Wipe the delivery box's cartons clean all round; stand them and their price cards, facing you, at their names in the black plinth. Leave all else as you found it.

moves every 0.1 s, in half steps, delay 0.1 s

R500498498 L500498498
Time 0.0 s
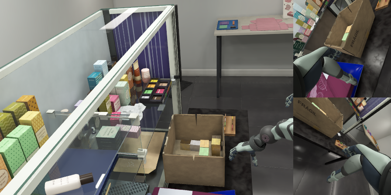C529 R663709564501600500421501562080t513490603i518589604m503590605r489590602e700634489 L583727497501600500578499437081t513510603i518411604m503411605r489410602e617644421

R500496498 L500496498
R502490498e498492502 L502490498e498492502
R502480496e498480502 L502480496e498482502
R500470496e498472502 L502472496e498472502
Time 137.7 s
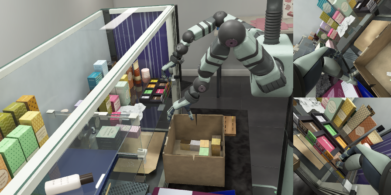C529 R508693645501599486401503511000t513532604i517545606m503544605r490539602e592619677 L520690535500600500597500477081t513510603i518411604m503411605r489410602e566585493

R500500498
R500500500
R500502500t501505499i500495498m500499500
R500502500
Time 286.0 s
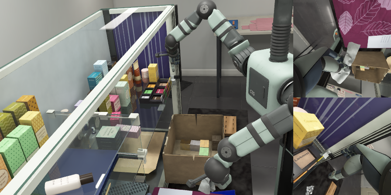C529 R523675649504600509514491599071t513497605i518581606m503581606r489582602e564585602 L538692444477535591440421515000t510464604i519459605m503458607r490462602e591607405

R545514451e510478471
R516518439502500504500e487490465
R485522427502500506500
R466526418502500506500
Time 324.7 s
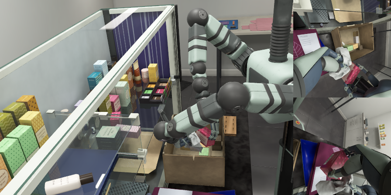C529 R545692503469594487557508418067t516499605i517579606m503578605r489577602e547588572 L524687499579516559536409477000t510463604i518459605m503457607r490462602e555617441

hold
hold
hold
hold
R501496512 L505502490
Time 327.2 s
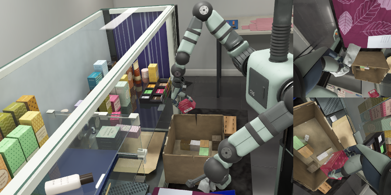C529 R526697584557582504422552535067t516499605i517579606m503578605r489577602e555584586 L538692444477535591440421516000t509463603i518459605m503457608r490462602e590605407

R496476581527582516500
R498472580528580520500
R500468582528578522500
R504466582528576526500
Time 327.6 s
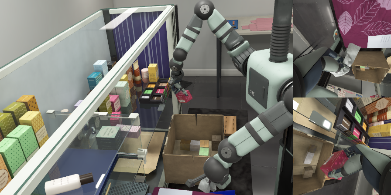C529 R525691601542590490455530584067t516499605i517579606m503578605r489577602e557583587 L538692444477535591440421516000t509463603i518459605m503457608r490462602e590605407

R504464580528576528500
R499464574528570526500
R489468569526562522500
R468476558519546517500
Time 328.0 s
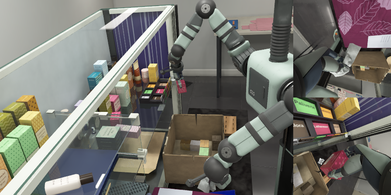C529 R523684618518598493503506600067t516499605i517579606m503578605r489577602e557583587 L538692444477535591441421516000t509463603i518459605m503457608r490462602e590605407

R445484546513530511500
R430492533508516501500
R424496524506504494500
R425496517505500488500
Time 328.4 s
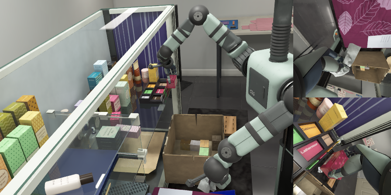C529 R508682626515599498517499598067t516499605i517579606m503578605r489577602e546591583 L538692444477535591440421516000t509463603i518459605m503457608r490462602e590605407

R435496513507500483500
R451496510505498484500
R462500507503498488500
R476506506504498494500
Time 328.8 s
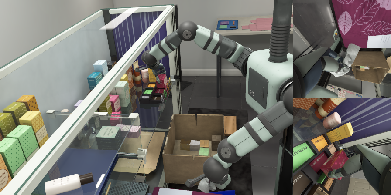C529 R496682629527596501517494598067t516499605i517579606m503578605r489577602e535605575 L538692444477535591440421516000t509463603i518459605m503457608r490462602e590605407

R486512505
R496516502 L504498500
R502518502
R502514500
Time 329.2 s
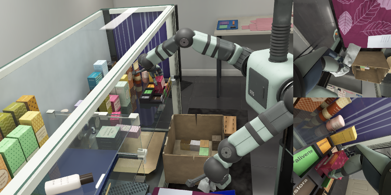C529 R494686629528596502516493598067t516499605i517579606m503578605r489577602e532610574 L538692444477535591440421516000t509463603i518459605m503457608r490462602e590605407

R502508500
hold
hold
hold
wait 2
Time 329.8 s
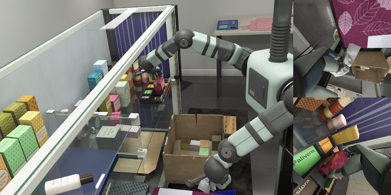C529 R494687629528596502516493598067t516499605i517579606m503578605r489577602e532610575 L538692444477535591440421516000t509463603i518459605m503457608r490462602e590605407

L502500500
hold
hold
L502498500
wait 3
R502500500
R502502500
R504504500
R504506502
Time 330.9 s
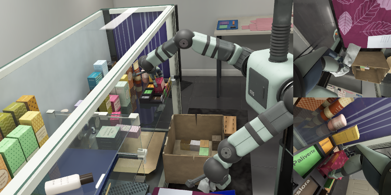C529 R494688629528596502516493598067t516499605i517579606m503578605r489577602e532611575 L538692444477535591440421516000t509463603i518459605m503457608r490462602e590605407

R502508502
R500506500
R500506498
R498504496500498502500
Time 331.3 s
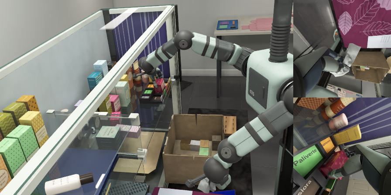C529 R494689629528596502516493598067t516499605i517579606m503578605r489577602e531612575 L538692444477535591440421516000t509463603i518459605m503457608r490462602e590605407

R496500496
R502498498499502508500
R506504500497502512500
R510508501495500516500
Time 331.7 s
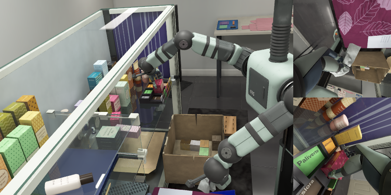C529 R493690629524597502517494598067t515499605i517579606m503578605r489578602e533610577 L538692443477535591440421516000t509463603i518459605m503457608r490462602e590605407

R512508503493500519500
R510506501495500516500
R508506501497500512500
R506506502
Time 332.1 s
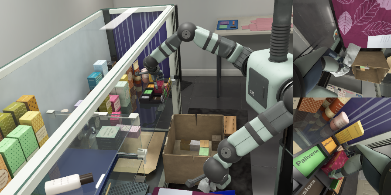C529 R494692629512599499517499599067t515499605i517579606m503578605r489578602e537604583 L538692444477535591440421516000t509463603i518459605m503457608r490462602e590605407

R506508502
R504506502
R504506502
hold
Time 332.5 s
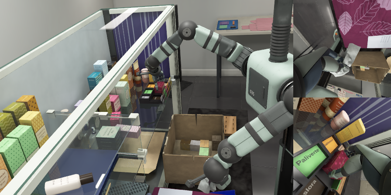C529 R494693629510599498517500599067t515499605i517579606m503578605r489578602e537604584 L538692443477535591440421516000t509463603i518459605m503457608r490462602e590605407

hold
L502498502
hold
hold
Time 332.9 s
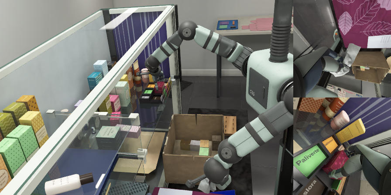C529 R495693629510599499517500599067t515499605i517579606m503578605r489578602e537604584 L538692443477535591440421516000t509463603i518459605m503457608r490462602e590605407

hold
hold
R502500502500500500500
hold
hold
hold
R502498502
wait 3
Rt500530498i500487501
R502500500t500515501i500494501m500495500r500497500
Rt500499500i500500501m500500501r500501500
Ri500501500m500501500
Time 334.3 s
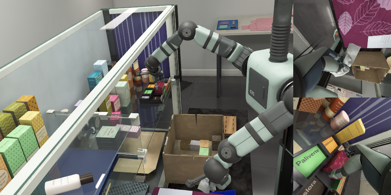C529 R494693629510599499517500599068t515498605i517580606m503578605r489578602e537604584 L538692444477535591440421516000t509463603i518459605m503457608r490462602e590605407

Rr500501500
Rt500501500i500498500m500501499r500501500
Rt500501501i500499500m500502500r500502500
Rt500499501i500501500m500504500r500504500
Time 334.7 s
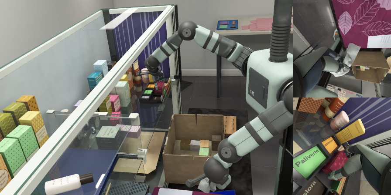C529 R494693630510599499517499599074t515494604i517583606m503580605r489579602e537604584 L538692444477535591440421516000t509463603i518459605m503457608r490462602e590605407

hold
hold
Rt500502501
R506498502
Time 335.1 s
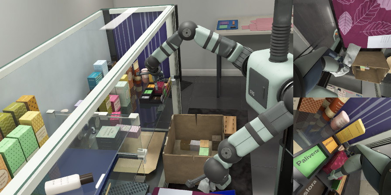C529 R494693629510599499517500599078t515493605i517585606m503583605r489582602e537604584 L538692444477535591440421516000t509463603i518459605m503457608r490462602e590605407

R508496501t500502500
R518488499
R528478496i500498500
R543474491
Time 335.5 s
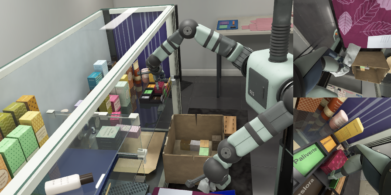C529 R497691629510599499517500599075t515495605i517583606m503583605r489582602e540600584 L538692444477535591440421516000t509463603i518459605m503457608r490462602e590605407

R563476487t500499500i500499500
R581482484t499499500i500501500m500502500r500502500
R595490479t498498500i500502500m500503500r500504500
R592502475i501502500
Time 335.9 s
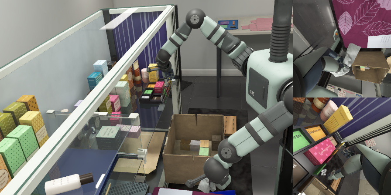C529 R514687625510600499516499599077t514494605i517584606m503584605r489584602e550589588 L538692444477535591440421516000t509463603i518459605m503457608r490462602e590605407

R582514472500500498500i501502500
R566534467502498496500
R549554460506498496500t499500500
R537568455506498496500
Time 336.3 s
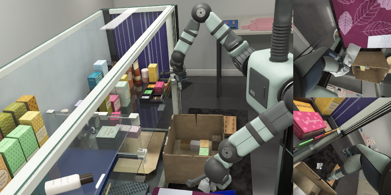C529 R529694617512599501515497599079t513493604i518584606m503585605r489586602e551589588 L538692444477535591441421516000t509463603i518459605m503457608r490462602e589605407

R533576453504496498500
R537580453502496498500
R545578453502498496500
R553570454500500496500
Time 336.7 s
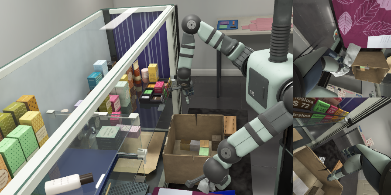C529 R537712607514599504513494599079t513493604i518584606m503585605r489586602e538601581 L538692444477535591440421516000t509463603i518459605m503457608r490462602e590605407

R561562455496500496500
R567552457494500496500
R571546459494502496500
R569550461494502496500
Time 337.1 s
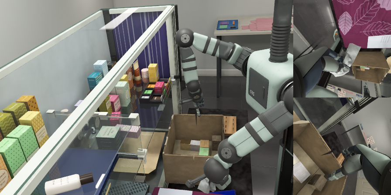C529 R551724597517599501513497599079t513493604i518584606m503585605r489586602e531613575 L538692443477535591440421516000t509463603i518459605m503457608r490462602e590605407

R564556465494502496500
R558558474
R557558484498502498500
R544566493
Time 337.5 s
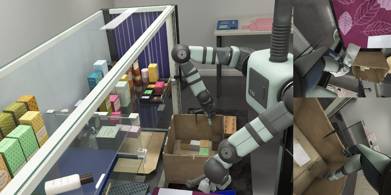C529 R565737590519598498515500599079t513493604i518584606m503585605r489586602e526631568 L538692443477535591440421516000t509463603i518459605m503457608r490462602e590605407

R524582498
R512582501e502586494
R508570501e504568502
R506550502e506548498
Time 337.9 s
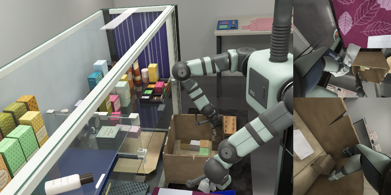C529 R568754589520598497515500599079t513493604i518584606m503585605r489586602e526650566 L538692443477535591440421516000t509463603i518459605m503457608r490462602e590605407

R504530502
R502514502
hold
hold
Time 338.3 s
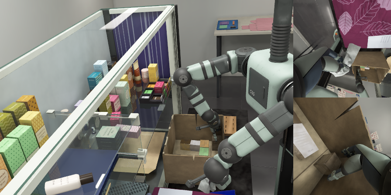C529 R569758589519598497515500599079t513493604i518584606m503585605r489586602e527654566 L538692443477535591440421516000t509463603i518459605m503457608r490462602e590605407

hold
hold
hold
R500500500
